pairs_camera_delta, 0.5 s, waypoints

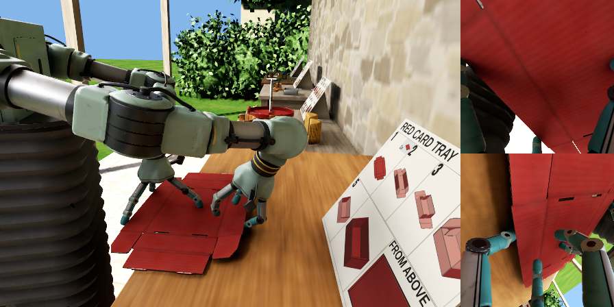R 7 137 768, -41 72 56, -68 -65 34, 67, tips 0 -43 147, 35 20 147, -35 21 147. L -189 149 870, 3 95 31, 99 1 -13, 142, tips 0 110 126, 96 -55 129, -94 -55 130. Base. Camera 1187, 1 -95 -31

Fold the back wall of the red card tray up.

R: position x=-44 y=-37 z=-7 rotation rx=+0.0 ry=+0.0 rz=+0.1 grip=-13 thumb thumb_x=+0 thumb_y=+7 thumb_z=-1 index index_x=+0 index_y=+0 index_z=+0 middle middle_x=+0 middle_y=+0 middle_z=+0 | L: position x=-1 y=+8 z=+3 rotation rx=+0.4 ry=-0.6 rz=+2.0 thumb thumb_x=+0 thumb_y=-2 thumb_z=+1 index index_x=+0 index_y=+0 index_z=+0 middle middle_x=-3 middle_y=-1 middle_z=-2 | base forward=+0 left=+0 turn_left=+0.0
